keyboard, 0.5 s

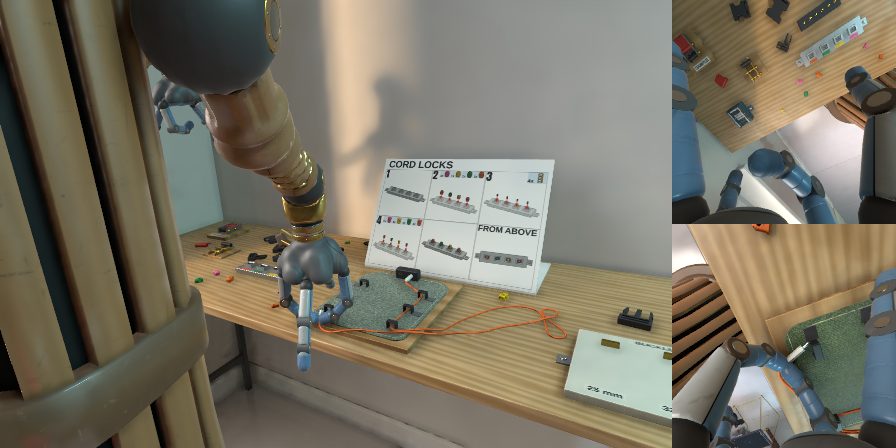R -65 403 739, 1 100 7, 99 0 -16, 0, tips 0 -7 164, 137 0 165, 0 8 164, -132 0 168. L -400 75 1119, 0 100 0, 93 0 -36, 195, tips 0 110 179, 144 0 159, 0 -110 179, 26 0 114. Base. Camera 419, -2 27 96, 100 8 0

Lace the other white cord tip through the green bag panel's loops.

R> a2 s2 e8
